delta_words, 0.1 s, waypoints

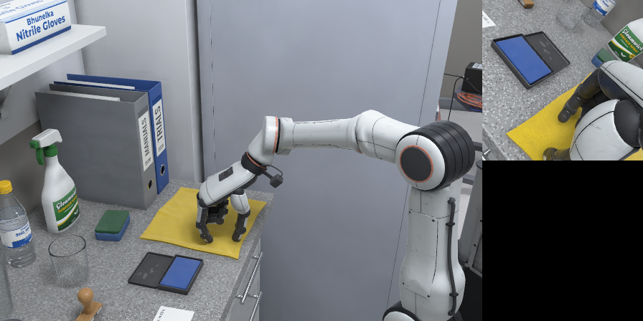R -50 781 1049, 1 100 -1, -100 1 -8, 26, tips 22 33 177, 22 99 178, 9 62 106, -14 58 94, -30 55 85. Camera 1717, 0 48 88, 100 0 0

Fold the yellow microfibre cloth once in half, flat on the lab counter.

R down 5 near 1 tipaway 0 open 1t500500500i500500500m500500500r500499500l501500500
